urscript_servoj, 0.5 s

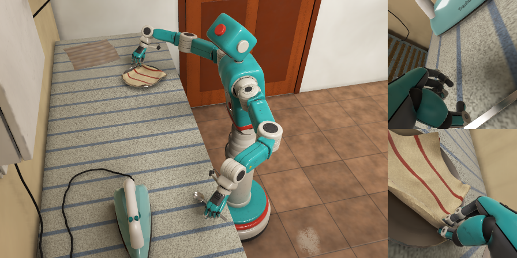R joints 94 58 -71 29 111 -79 -75, 420 -391 33, 7 -4 -100, 74 67 2, 0, tips 9 21 83, 13 30 82, 3 31 83, -8 28 80, -18 58 72. L joints 81 92 -70 62 85 -55 8, 312 531 33, 0 1 -100, -81 -59 0, 15, tips 10 -14 72, 11 -48 73, 4 -29 49, -7 -26 44, -14 -26 39. Torso joints 213. Camera 531 1180 994, -18 -73 -66, -97 23 1
servoj([1.6486, 1.0171, -1.2324, 0.5140, 1.9372, -1.3875, -1.3146]) # right
rq_move(255) # right
set_thumb([0.009, 0.021, 0.083]) # right
set_index([0.013, 0.030, 0.082]) # right
set_middle([0.003, 0.031, 0.083]) # right
set_ring([-0.008, 0.028, 0.080]) # right
set_little([-0.018, 0.058, 0.072]) # right
servoj([1.4152, 1.6069, -1.2201, 1.0892, 1.4807, -0.9550, 0.1384]) # left
rq_move(196) # left
set_thumb([0.010, -0.014, 0.072]) # left
set_index([0.011, -0.048, 0.073]) # left
set_middle([0.004, -0.029, 0.049]) # left
set_ring([-0.007, -0.026, 0.044]) # left
set_little([-0.014, -0.026, 0.039]) # left
set_torso([0.213])

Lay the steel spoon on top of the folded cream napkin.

servoj([1.6329, 1.0274, -1.2290, 0.5378, 1.9420, -1.3754, -1.3066]) # right
set_thumb([0.011, 0.038, 0.077]) # right
set_index([0.012, 0.024, 0.079]) # right
set_middle([0.003, 0.026, 0.080]) # right
set_ring([-0.008, 0.029, 0.080]) # right
set_little([-0.018, 0.059, 0.072]) # right
servoj([1.3320, 1.7625, -1.3016, 1.5236, 1.4124, -0.8369, 0.4064]) # left
rq_move(195) # left
set_thumb([0.010, -0.013, 0.072]) # left
set_middle([0.004, -0.029, 0.050]) # left
set_ring([-0.007, -0.027, 0.043]) # left
